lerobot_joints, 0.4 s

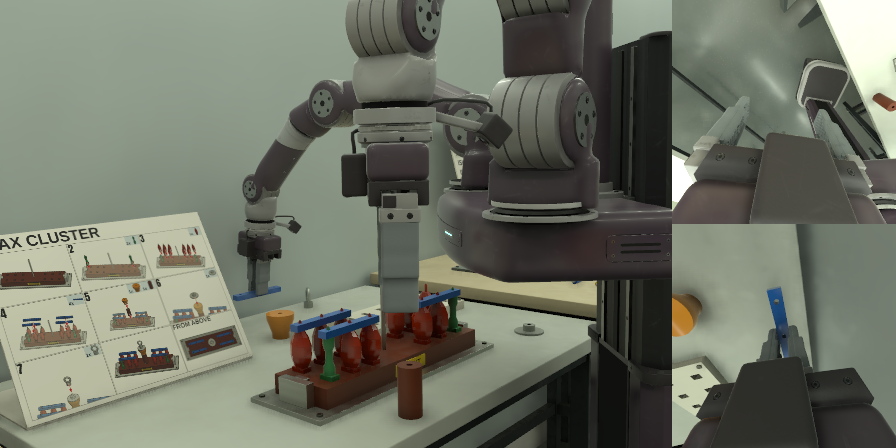R joints 37 67 14 54 -1 38 -83, 499 -517 896, 8 -7 -99, 73 -68 11, 15. L joints 51 -4 33 115 1 37 -52, 240 409 1093, 1 -1 -100, 0 -100 1, 94. Torso joints 809. Base. Camera 271 1019 1222, 3 -99 -12, -100 -3 -3
{"right_j1.pos": 36.6, "right_j2.pos": 66.7, "right_j3.pos": 14.2, "right_j4.pos": 54.4, "right_j5.pos": -0.9, "right_j6.pos": 38.3, "right_j7.pos": -82.8, "right_grip.pos": 16, "left_j1.pos": 51.3, "left_j2.pos": -4.3, "left_j3.pos": 33.0, "left_j4.pos": 114.8, "left_j5.pos": 1.0, "left_j6.pos": 36.6, "left_j7.pos": -52.1, "left_grip.pos": 100, "t1.pos": 809.4, "forward.pos": 0.0, "left.pos": 0.0, "turn_left.pos": 0.0}

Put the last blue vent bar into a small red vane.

{"right_j1.pos": 36.8, "right_j2.pos": 66.1, "right_j3.pos": 14.5, "right_j4.pos": 55.0, "right_j5.pos": -0.7, "right_j6.pos": 38.0, "right_j7.pos": -83.2, "right_grip.pos": 0, "left_j1.pos": 51.8, "left_j2.pos": -4.7, "left_j3.pos": 33.0, "left_j4.pos": 115.2, "left_j5.pos": 1.2, "left_j6.pos": 36.5, "left_j7.pos": -52.8, "left_grip.pos": 100, "t1.pos": 809.4, "forward.pos": -6.1, "left.pos": 0.1, "turn_left.pos": -0.6}
